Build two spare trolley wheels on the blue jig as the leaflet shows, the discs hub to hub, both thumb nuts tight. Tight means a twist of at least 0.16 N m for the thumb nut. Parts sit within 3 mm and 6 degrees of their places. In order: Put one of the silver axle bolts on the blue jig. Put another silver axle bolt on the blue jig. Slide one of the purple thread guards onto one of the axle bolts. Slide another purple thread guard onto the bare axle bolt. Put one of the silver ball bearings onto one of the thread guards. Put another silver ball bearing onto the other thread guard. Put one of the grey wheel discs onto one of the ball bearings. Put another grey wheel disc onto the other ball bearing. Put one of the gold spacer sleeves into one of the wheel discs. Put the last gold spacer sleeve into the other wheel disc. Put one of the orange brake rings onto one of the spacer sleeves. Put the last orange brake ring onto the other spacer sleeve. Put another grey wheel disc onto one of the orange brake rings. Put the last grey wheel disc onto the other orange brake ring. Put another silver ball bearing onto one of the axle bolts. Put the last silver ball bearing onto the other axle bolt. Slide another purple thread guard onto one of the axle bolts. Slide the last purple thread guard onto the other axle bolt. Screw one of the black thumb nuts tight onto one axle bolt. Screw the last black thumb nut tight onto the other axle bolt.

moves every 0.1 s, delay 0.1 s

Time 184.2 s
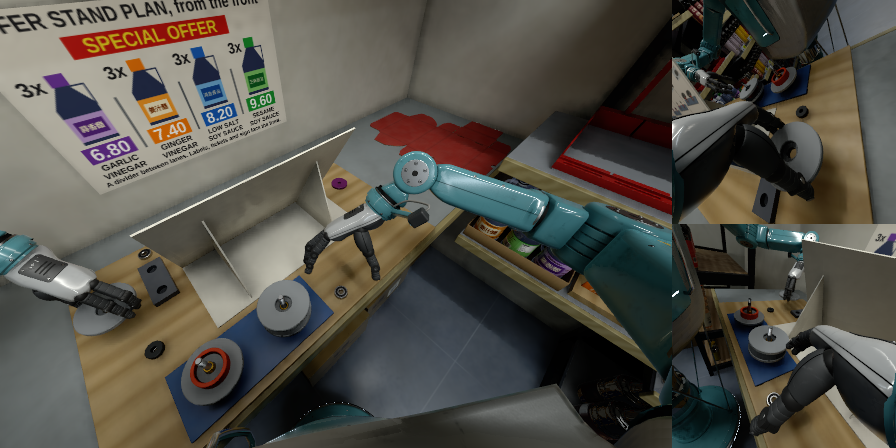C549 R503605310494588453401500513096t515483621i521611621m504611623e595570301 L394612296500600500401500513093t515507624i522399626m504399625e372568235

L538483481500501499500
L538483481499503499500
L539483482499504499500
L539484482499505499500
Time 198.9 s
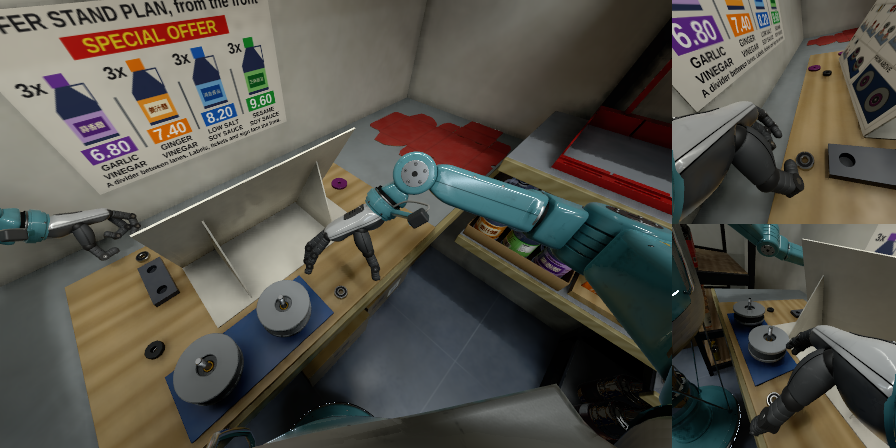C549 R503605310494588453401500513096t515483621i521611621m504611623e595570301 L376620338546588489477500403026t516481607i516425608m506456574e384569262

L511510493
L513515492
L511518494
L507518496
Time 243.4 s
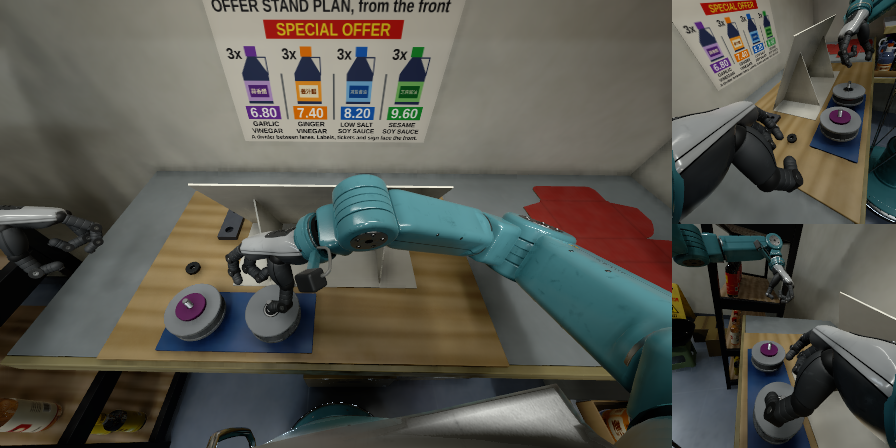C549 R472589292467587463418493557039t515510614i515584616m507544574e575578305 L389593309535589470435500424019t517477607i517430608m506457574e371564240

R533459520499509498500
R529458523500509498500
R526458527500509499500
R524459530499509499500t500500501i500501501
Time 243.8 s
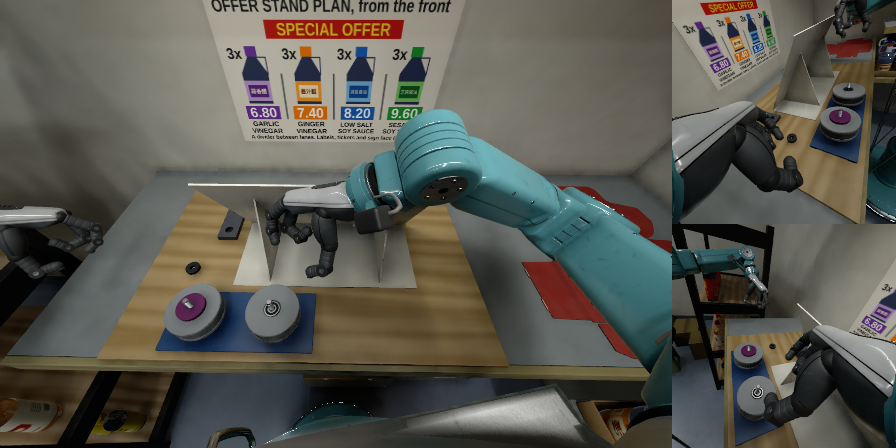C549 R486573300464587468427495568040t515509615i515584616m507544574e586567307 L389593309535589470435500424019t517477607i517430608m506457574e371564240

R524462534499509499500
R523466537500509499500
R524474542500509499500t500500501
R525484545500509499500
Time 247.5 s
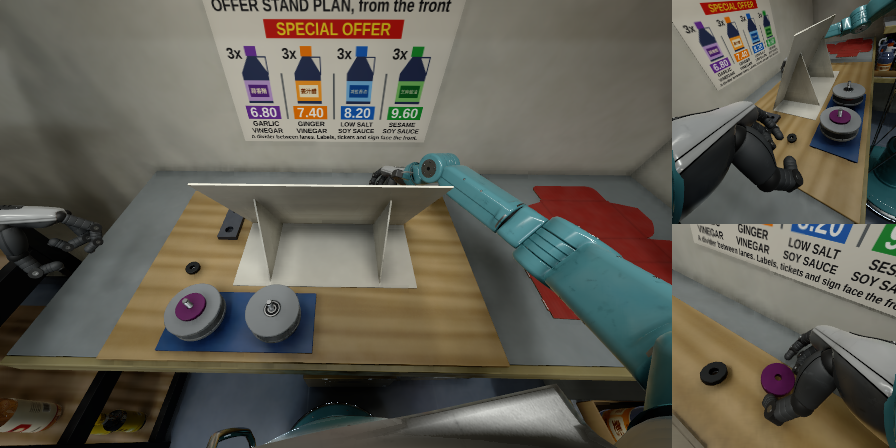C549 R529628388454588493484500599042t515508618i516585618m507544574e585579301 L389593309535589470435500424019t517477607i517430608m506457574e371564240

R498509499t500505492i500495492
R496512499t499506492
R496510500t499506493i500496493
Rt499506496i500496496
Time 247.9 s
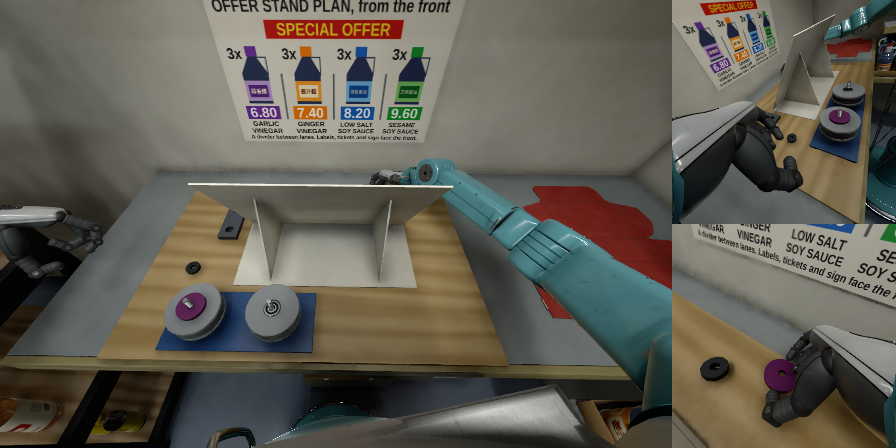C549 R528630388454588493484500599035t517512610i516580611m507544574e583580302 L389593309535589470435500424019t517477607i517430608m506457574e371564240

R500505500500500500500t500506497i501495498
Rt499503499i500499500
Rt499503500i500496500m500500499
Rt499507500i501493499m500500497
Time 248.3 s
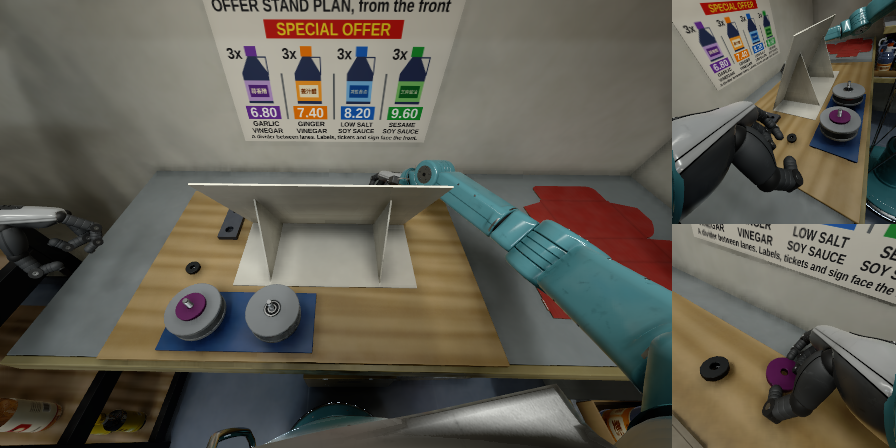C549 R528631388453588493484500599030t517516607i516578608m507544574e583580302 L389593309535589470435500424019t517477607i517430608m506457574e371564240

Rt499509499i501490498
Rm500500497
Rt500511498i502490497m500500497
Rt500511497m500500497
R500502499m500500497
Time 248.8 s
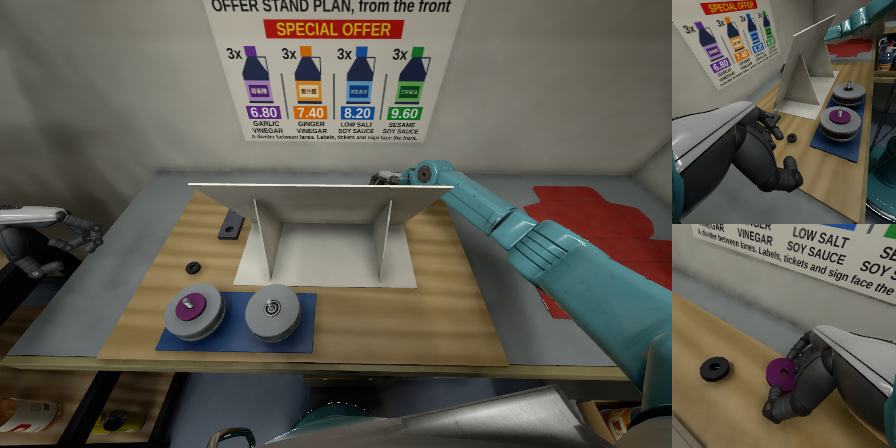C549 R528631388453588493485500599029t517516607i516577608m507544570e583580301 L389593309535589470435500424019t517477607i517430608m506457574e371564240

R500499499i501490497m500500497
R500495500e505495501
R500490500m500500497
R501487500
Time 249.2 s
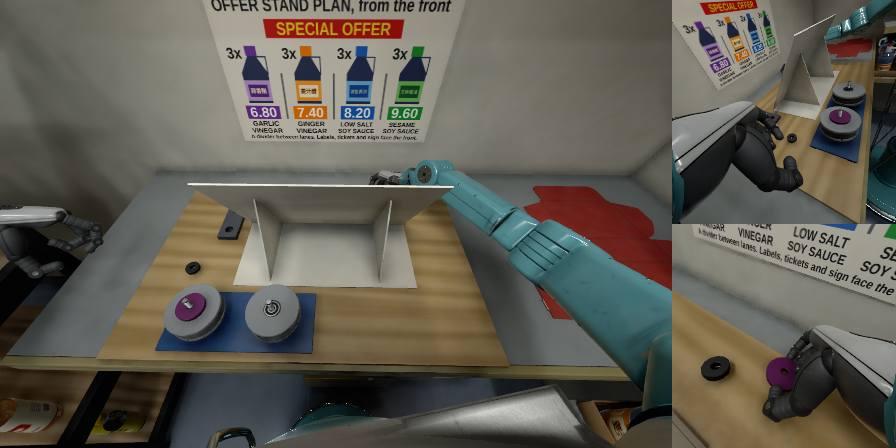C549 R528630388454588493485500599028t517517607i516577608m507544566e584579302 L389593309535589470435500424019t517477607i517430608m506457574e371564240

R500486500
R500487501m500501498
R500492500
hold
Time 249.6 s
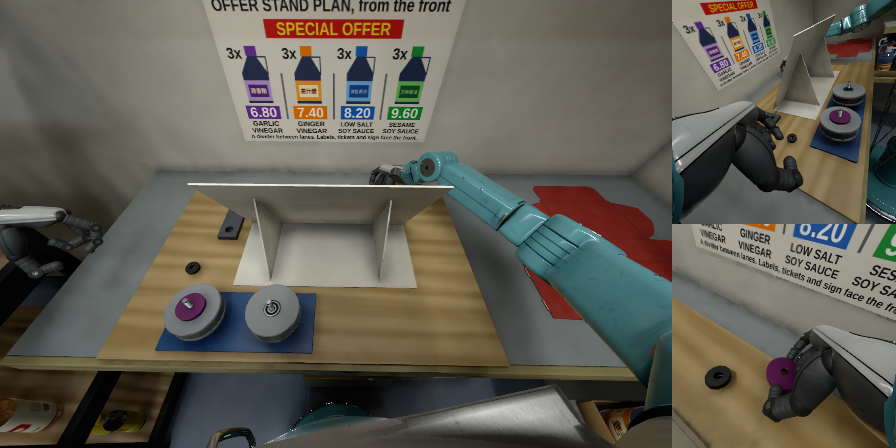C549 R528625388454588493485500599029t517517607i516577608m507544564e586577302 L389592309535589470435500424019t517477607i517430608m506457574e371564240

hold
R500500500
R500499500
R498492496
R495483492
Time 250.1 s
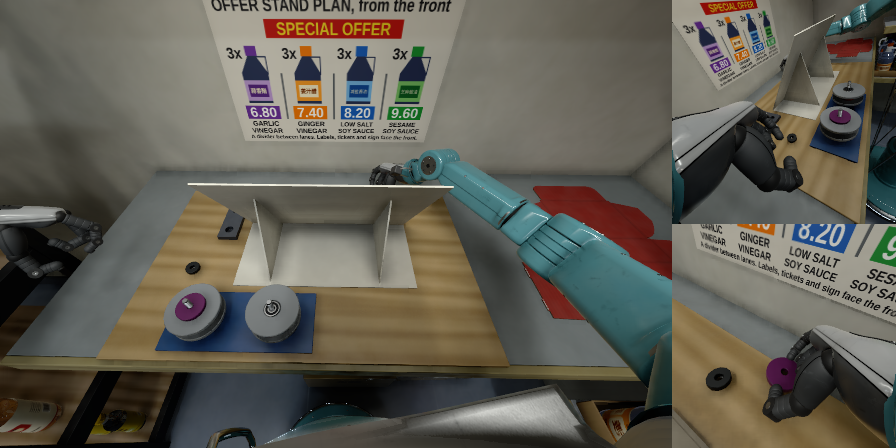C549 R528624387454588493484500599029t517517607i516577608m507545563e586577302 L389593309535589470435500424019t517477607i517430608m506457574e371564240

R494472486500498500500
R493465482500496500500
R494461480500495500500
R494461479500495500500
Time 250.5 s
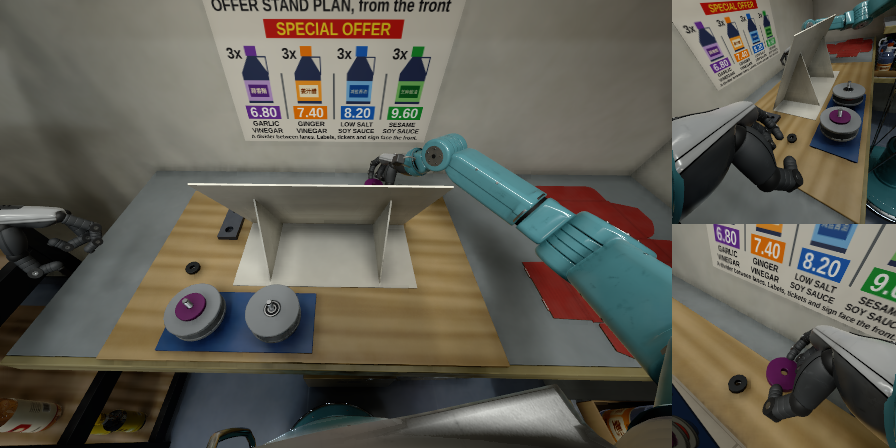C549 R525611381454588492481500598029t517517607i516577608m507545563e591575301 L389592309535589470435500424019t517477607i517430608m506457574e371564240

R494461478500495500500
R494461478499495501500
R495461477499494501500
R495462476500494500500e511484500
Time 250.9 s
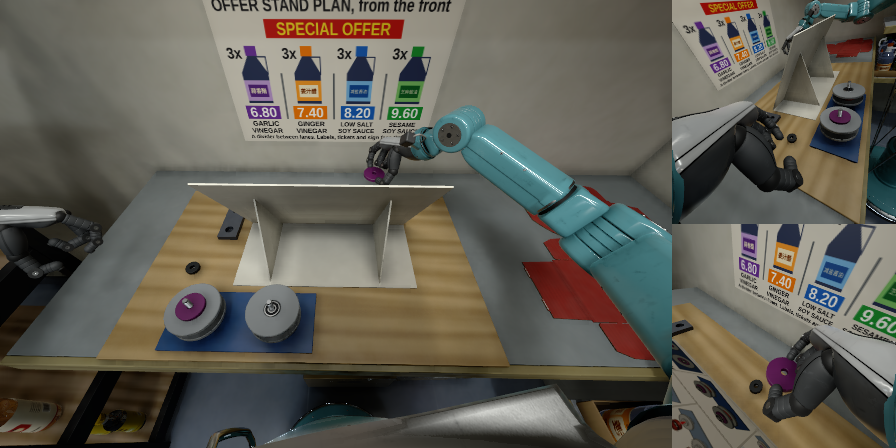C549 R523595372454588489474499597029t517517607i516577608m507545563e597570300 L389593309535589470435500424019t517477607i517430608m506457574e371564240

R494463476500495500500
R494464475500495500500
R493465474499495500500
R493465473499495500500
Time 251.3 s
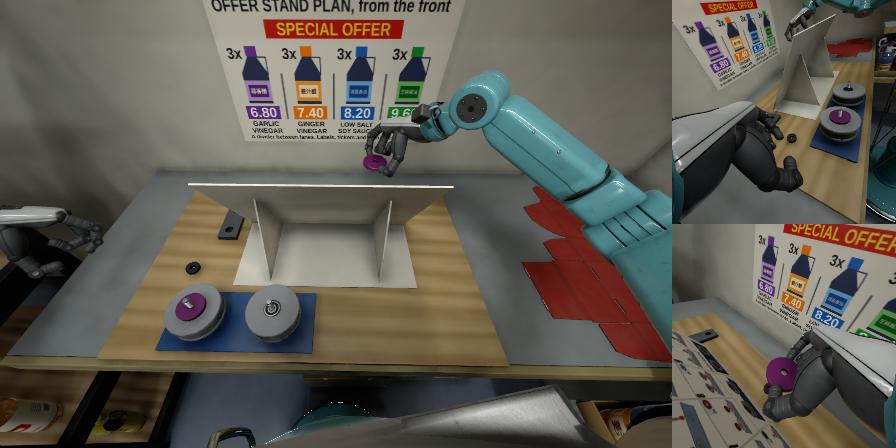C549 R521579361456588486467499594029t517517607i516577608m507545563e601564300 L389593309535589470435500424019t517477607i517430608m506457574e371564240

R491466472500494500500
R490467472500494500500
R489469470499495500500
R488470469499495500500
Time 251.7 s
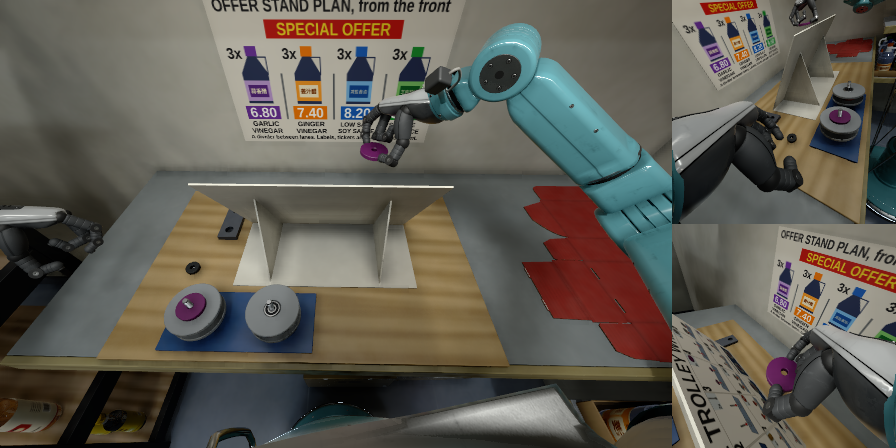C549 R517565349457589482460499592029t517517607i516577608m507545563e602559301 L389593309535589470435500424019t517477607i517430608m506457574e371564240

R486472468500495500500
R484475467500494500500
R482479465500494500500
R480483464500495500500
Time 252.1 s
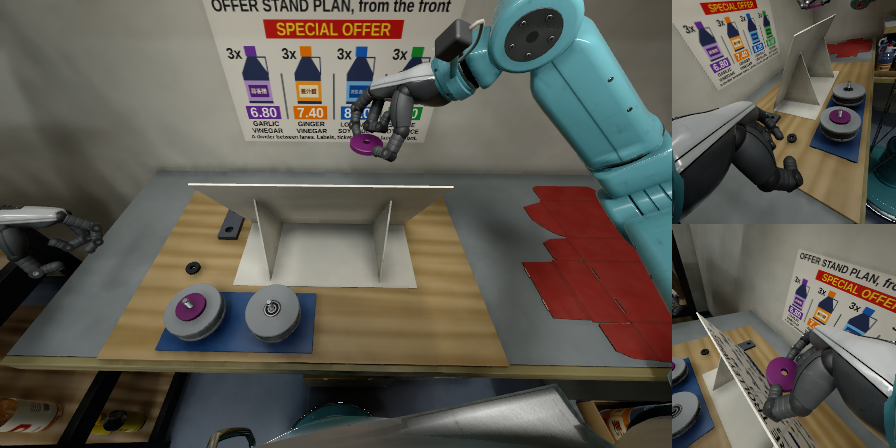C549 R510553333459589479453499588029t517517607i516577608m507545563e599553305 L389593309535589470435500424019t517477607i517430608m506457574e371564240

R478489464500495500500
R476495464499495500500
R474503465499495500500e484496509
R473510467500495500500
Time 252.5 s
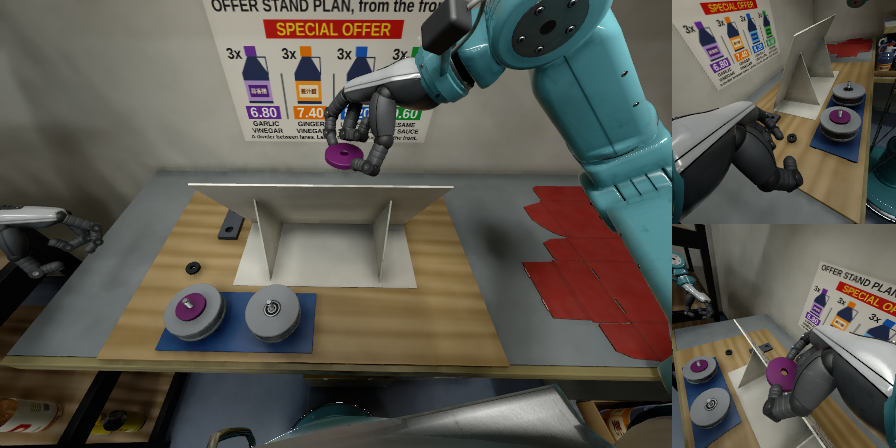C549 R501550319460589476447499585029t517518607i516577608m507545563e594551308 L389593309535589470435500424019t517477607i517430608m506457574e371564240

R474519471500495500500
R475526474500495501500
R477531478500495501500
R479534482500495500500
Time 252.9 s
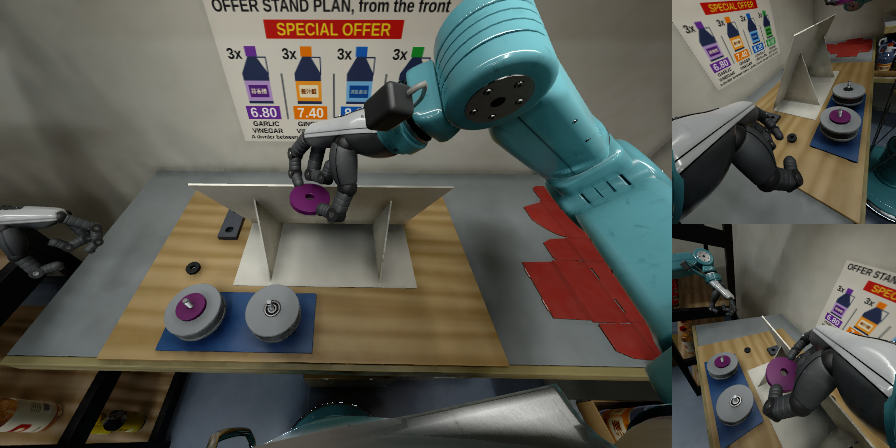C549 R490559307462589474441498581029t517518607i516577608m507545563e586553311 L389593309535589470435500424019t517477607i517430608m506457574e371564240

R481537486500496500500
R483539488500497500500
R484541490
R485541491
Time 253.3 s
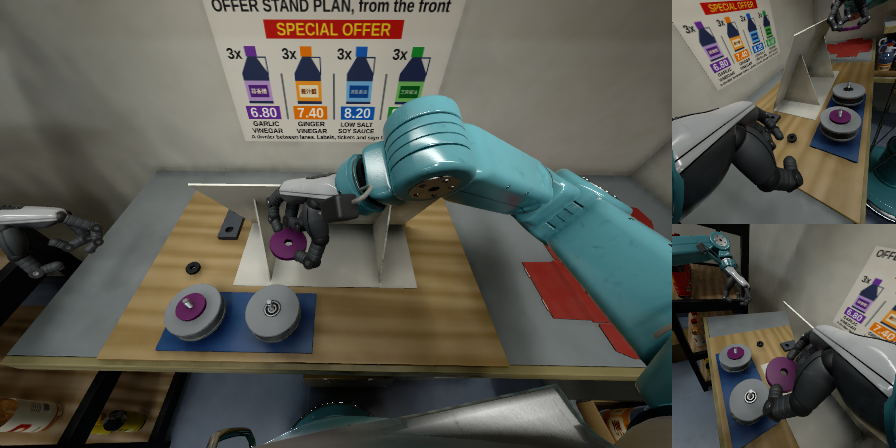C549 R481577301464589472437499578029t517518607i516577608m507545563e580566309 L389593309535589470435500424019t517477607i517430608m506457574e371564240

R484541492
R484541492
R483541492
R483538492
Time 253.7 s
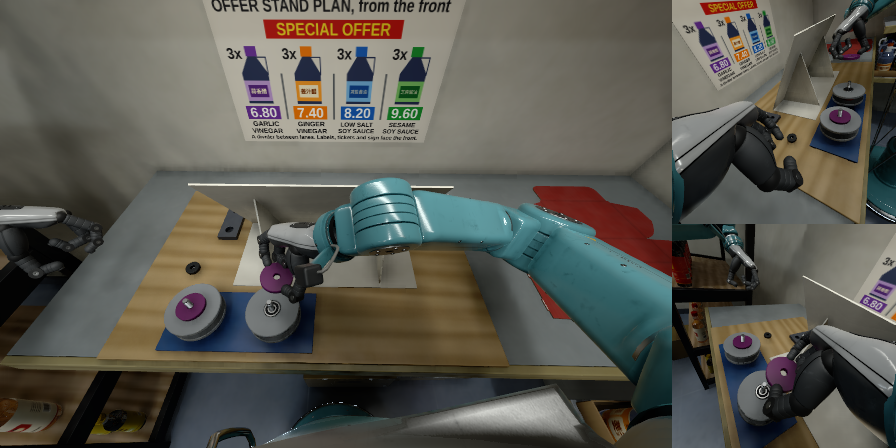C549 R475592298464589472437499578028t517518607i516577608m507545563e577575306 L389593309535589470435500424019t517477607i517430608m506457574e371564240

R486529494
R490519496
R495509498e497503499
hold
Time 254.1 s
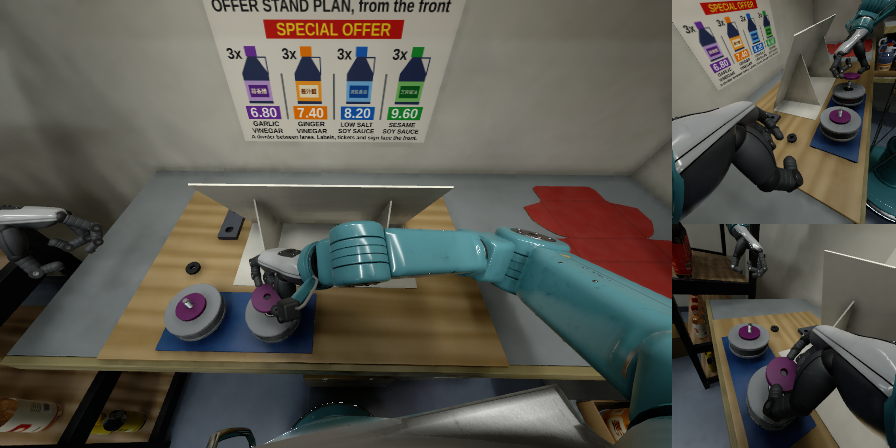C549 R470604295463589472437499578028t517518607i516577608m507545563e573583302 L389593309535589470435500424019t517477607i517430608m506457574e371564240

R500500500
R500500500
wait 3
R500501500501500498500
R500501500503500495500
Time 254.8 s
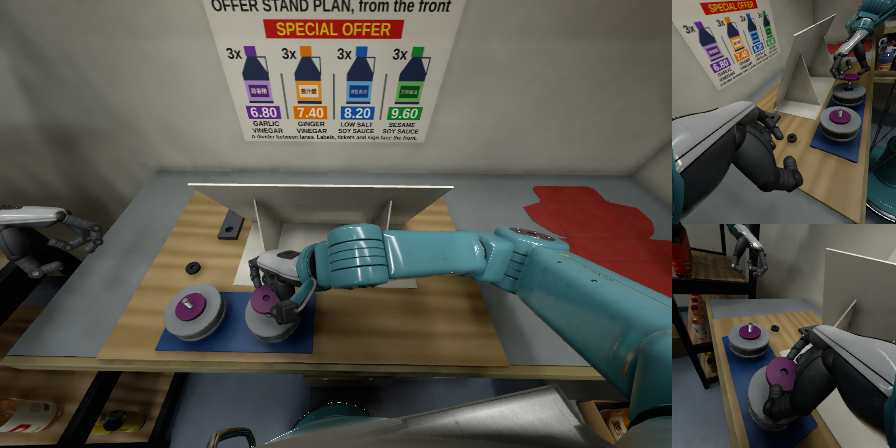C549 R470604295464589472437499578028t517518607i516577608m507545563e573583303 L389593309535589470435500424019t517477607i517430608m506457574e371564240

R500501500504500494500
R500501500504500494500
R500501500503500494500
R500501500503500494500
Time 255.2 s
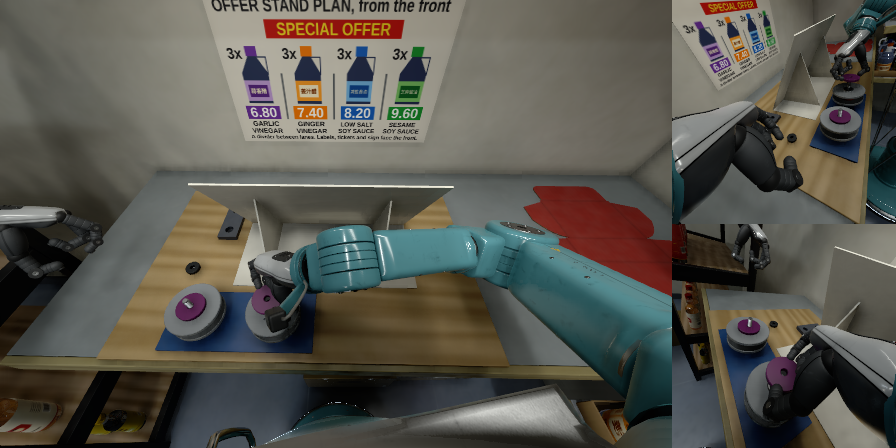C549 R470605295472593477437500578028t517518607i516577608m507545563e568581305 L389593309535589470435500424019t517477607i517430608m506457574e371564240

R500503500502500496500
R500506500
R500508500
R500508500
